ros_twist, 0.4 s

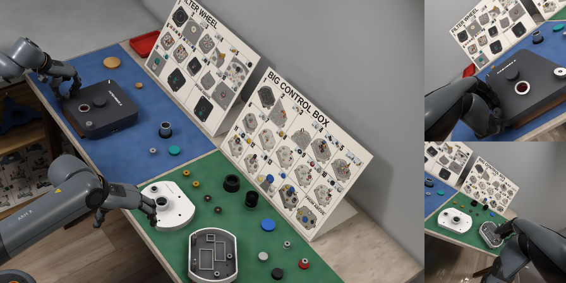R 465 -317 1096, 0 0 -100, 100 0 0, 96, tips 17 -13 122, 29 106 123, 6 107 125, -18 107 121. L 441 328 930, -1 0 -100, -94 -33 1, 29, tips 17 -24 123, 26 -69 124, 6 -70 124, -13 -40 66. Base. Camera 291 -1117 2180, 30 64 -71, 93 -35 8

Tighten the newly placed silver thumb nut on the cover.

right_twist: {linear: {x: 0.000, y: 0.000, z: 0.000}, angular: {x: 0.00, y: 0.00, z: 0.00}}
right_gripper: {position: 0.096}
right_thumb: {thumb_x: 0.000, thumb_y: 0.000, thumb_z: 0.000}
right_index: {index_x: 0.000, index_y: 0.000, index_z: 0.000}
right_middle: {middle_x: 0.000, middle_y: 0.000, middle_z: 0.000}
right_ring: {ring_x: 0.000, ring_y: 0.000, ring_z: 0.000}
left_twist: {linear: {x: 0.000, y: 0.000, z: 0.000}, angular: {x: 0.00, y: 0.00, z: 0.00}}
left_gripper: {position: 0.015}
left_thumb: {thumb_x: 0.001, thumb_y: -0.012, thumb_z: 0.000}
left_index: {index_x: -0.002, index_y: 0.015, index_z: 0.000}
left_middle: {middle_x: 0.000, middle_y: 0.014, middle_z: 0.001}
left_ring: {ring_x: 0.000, ring_y: 0.000, ring_z: 0.000}
cmd_vel: {linear: {x: 0.000, y: 0.000}, angular: {z: 0.000}}
